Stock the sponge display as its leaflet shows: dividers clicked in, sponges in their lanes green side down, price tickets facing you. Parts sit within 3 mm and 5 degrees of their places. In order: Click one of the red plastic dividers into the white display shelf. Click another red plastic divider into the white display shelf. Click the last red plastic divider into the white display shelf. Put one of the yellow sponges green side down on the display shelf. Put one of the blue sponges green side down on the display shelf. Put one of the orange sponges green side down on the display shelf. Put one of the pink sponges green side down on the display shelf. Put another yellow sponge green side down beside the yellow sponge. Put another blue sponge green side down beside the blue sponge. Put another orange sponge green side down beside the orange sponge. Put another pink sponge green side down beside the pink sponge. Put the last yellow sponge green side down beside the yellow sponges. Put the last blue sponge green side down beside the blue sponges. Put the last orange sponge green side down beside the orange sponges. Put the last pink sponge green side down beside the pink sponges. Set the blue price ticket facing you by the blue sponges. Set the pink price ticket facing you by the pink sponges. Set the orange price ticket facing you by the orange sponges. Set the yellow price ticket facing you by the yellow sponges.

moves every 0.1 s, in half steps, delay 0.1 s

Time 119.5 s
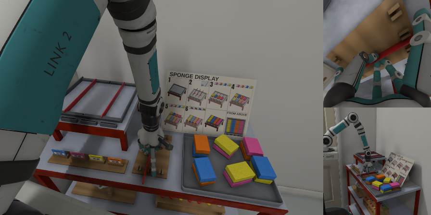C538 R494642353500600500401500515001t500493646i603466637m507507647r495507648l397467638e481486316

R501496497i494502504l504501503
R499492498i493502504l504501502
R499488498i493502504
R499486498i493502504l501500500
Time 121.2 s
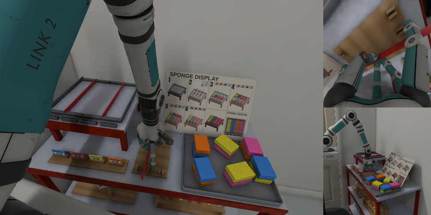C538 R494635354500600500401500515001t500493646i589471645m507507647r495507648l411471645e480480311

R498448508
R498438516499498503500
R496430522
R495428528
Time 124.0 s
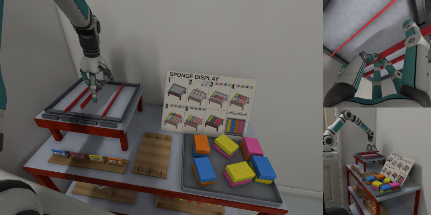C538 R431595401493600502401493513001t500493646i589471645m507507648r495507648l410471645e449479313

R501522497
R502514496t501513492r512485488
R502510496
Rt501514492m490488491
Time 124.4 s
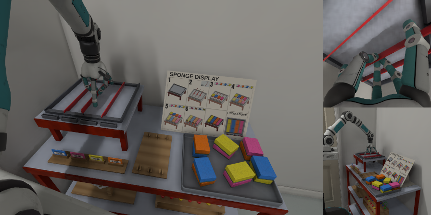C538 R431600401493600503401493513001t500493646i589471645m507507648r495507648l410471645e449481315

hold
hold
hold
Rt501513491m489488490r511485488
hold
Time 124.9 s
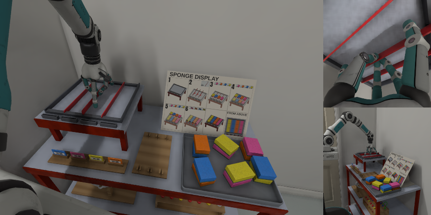C538 R431601401493600503401493513001t500493646i589471645m507507648r495507648l410471645e449481315

hold
hold
R502498499
R500498500
R499500498499500503500
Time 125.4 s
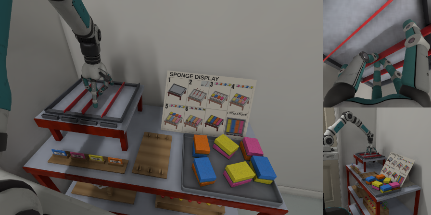C538 R431601401493600503401493513001t500493646i589471645m507507647r495507648l410471645e449481315

hold
R502498499500500500500
Rt501513492m488488489r510485489
hold
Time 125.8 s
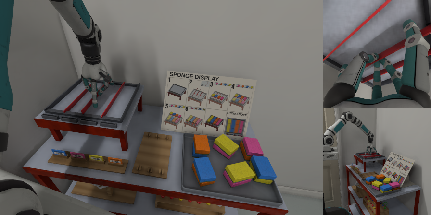C538 R431601401492600502401492513001t500493646i589471645m506507647r495507648l410471645e449482315

hold
R501498494
R501500494
R501500497
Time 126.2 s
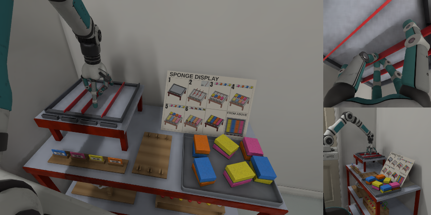C538 R430601401492600503401492513001t500492646i589471645m506507647r495507648l410471645e449482315

R501502497
R501504497
R501506497
R501506497
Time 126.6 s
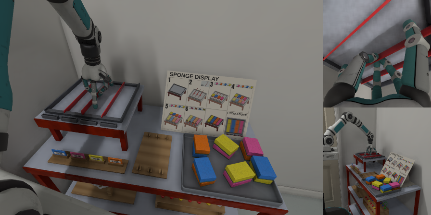C538 R430603401492600502401492513001t500492646i589471645m506507647r495507648l410471645e449482316

R502506499
R502506499
R502506499
R501504497
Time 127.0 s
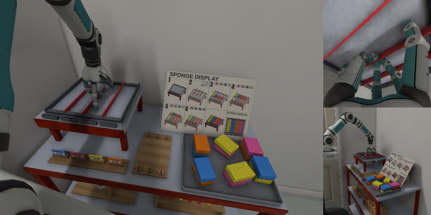C538 R430604401492600502401492512001t500492646i589471645m506507647r495507648l410471645e449483317

R501506497
Rt501513492m487488489r509486489
hold
hold
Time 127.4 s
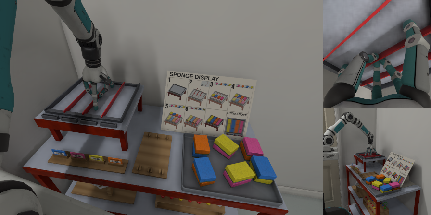C538 R430604401492600503401492512001t500492646i589471645m506507647r495506647l410471645e449483317

R501506497
hold
R501508497
R501510497
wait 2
R501506497
R501502497
R501500497
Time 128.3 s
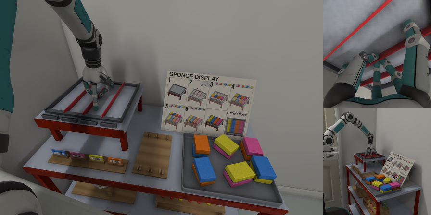C538 R431605401492600503401492512001t500492646i589471645m506507647r495506647l410471645e449483317

R501496497m486488488r508486490
R501494497
R501494497m491489491
hold
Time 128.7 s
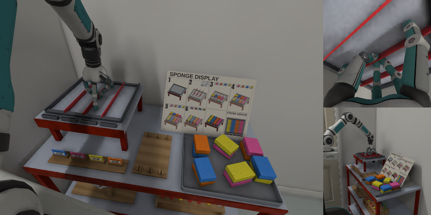C538 R430604401492600502401492512001t500492646i589471645m506507647r494506647l410471645e449483317

R501494497
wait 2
R501496497
R501498497t500510494m492491493r507489493
Rt500503498m497497498r502496498
Rt500499500m500501500r500501500
Rm500501500
Rm500501499r500501499
Rt500500499m500501499r499501499
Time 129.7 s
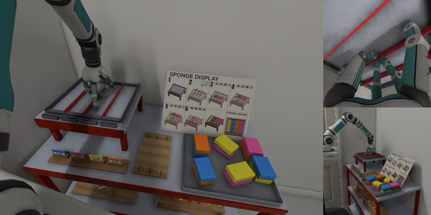C538 R430604401492600503401492512005t500490647i589471645m507509647r493508647l410471645e449483316

Rt500497499m501502499r498502499
Rt500493500i508498496m503504500r497505500l492498496
Rt500492500i515495491m502504500l485495491
Rt500496500i516495490l484495490
Ri514495490l486495490
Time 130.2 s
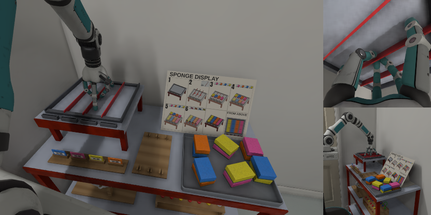C538 R430604401492600502401492513015t500483646i599468640m509512647r490512647l401468640e449483317

Rt500501501i510497492l490497492
Ri507498494l493498494
Rt500501500r501500499
Ri503499498
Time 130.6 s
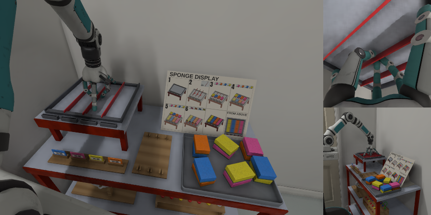C538 R430604401492600502401492513016t500483647i611464631m510513647r490513647l389464631e449483317

R501496497t500499500m501501500r500501500
R502488499t500496500m502503500r498503500
R502478499501500497500t500498500m501502500r499502500
R503464498498502494500t500496500m502504500r497504500
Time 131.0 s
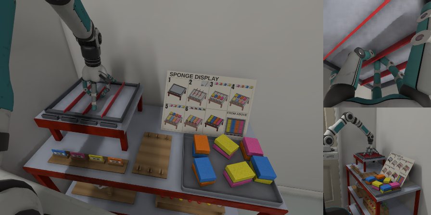C538 R430602401493600503401493513020t500481647i613463629m511515647r490515646l388464630e449482316

R506456494496502493500t500494500m504506500r496506500
R525456488496506493500t500491500m506508500r494508500
R550464478498510494500t500489500m507509500r493509500
R574478470499514496500t500489500m507510500r493510500
